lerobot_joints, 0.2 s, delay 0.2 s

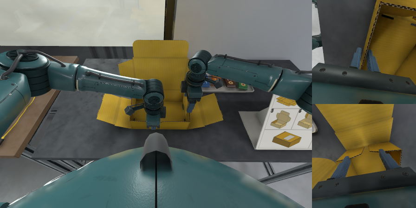R joints 72 33 -87 89 74 -82 -33, 494 -142 88, 3 0 -100, -100 1 -3, 79. L joints 81 14 -109 95 76 -70 -5, 403 11 50, 4 1 -100, 100 -1 4, 17. Torso joints 443. Base. Head 0 52. Camera 103 0 564, 62 0 -78, 0 -100 0
{"right_j1.pos": 72.1, "right_j2.pos": 32.7, "right_j3.pos": -86.8, "right_j4.pos": 88.8, "right_j5.pos": 73.5, "right_j6.pos": -82.3, "right_j7.pos": -32.7, "right_grip.pos": 72, "left_j1.pos": 80.9, "left_j2.pos": 14.1, "left_j3.pos": -108.9, "left_j4.pos": 95.3, "left_j5.pos": 76.2, "left_j6.pos": -70.4, "left_j7.pos": -5.0, "left_grip.pos": 15, "t1.pos": 442.6, "forward.pos": 0.0, "left.pos": 0.0, "turn_left.pos": 0.0, "pan.pos": 0.0, "tilt.pos": 51.6}

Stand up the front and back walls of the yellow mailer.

{"right_j1.pos": 71.4, "right_j2.pos": 31.9, "right_j3.pos": -87.1, "right_j4.pos": 86.8, "right_j5.pos": 74.3, "right_j6.pos": -82.1, "right_j7.pos": -34.1, "right_grip.pos": 72, "left_j1.pos": 81.3, "left_j2.pos": 14.3, "left_j3.pos": -108.4, "left_j4.pos": 95.6, "left_j5.pos": 76.9, "left_j6.pos": -70.9, "left_j7.pos": -5.3, "left_grip.pos": 19, "t1.pos": 442.5, "forward.pos": 0.1, "left.pos": 0.1, "turn_left.pos": 0.0, "pan.pos": 0.2, "tilt.pos": 51.5}
